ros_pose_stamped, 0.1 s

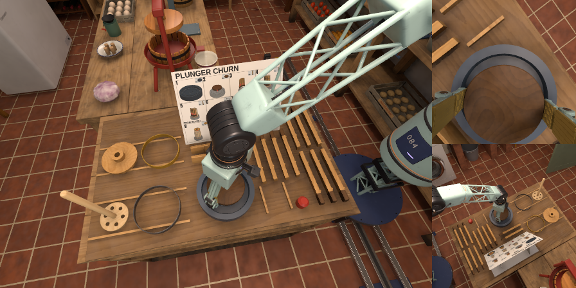R 952 67 918, 0 0 -100, 71 71 0, 131. Camera 1009 291 1593, -6 -50 -86, -99 16 -2
pose: {position: {x: 0.9521, y: 0.0668, z: 0.9181}, orientation: {x: 0.382, y: 0.924, z: 0.001, w: 0.001}}
gripper: {position: 0.1312}

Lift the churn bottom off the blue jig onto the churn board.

pose: {position: {x: 0.9281, y: 0.0755, z: 0.9311}, orientation: {x: 0.382, y: 0.924, z: 0.001, w: 0.001}}
gripper: {position: 0.1217}
